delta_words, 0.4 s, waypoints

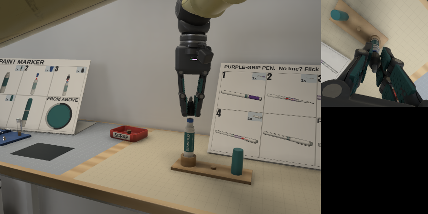R 76 113 619, 0 100 0, -100 0 2, 18. Camera 269, 0 18 98, 100 -2 0

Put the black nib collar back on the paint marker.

R right 1 down 2 near 1 ccw 2 close 18
